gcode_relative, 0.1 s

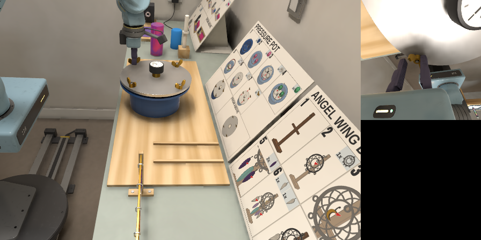R 513 120 137, 0 0 -100, 0 -100 0, 30. Base. Camera 565 -737 549, 11 79 -60, 99 -8 8

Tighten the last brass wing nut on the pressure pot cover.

G91 G1 X0.0 Y0.0 Z0.0 A0.0 B0.0 C0.0 S0.0
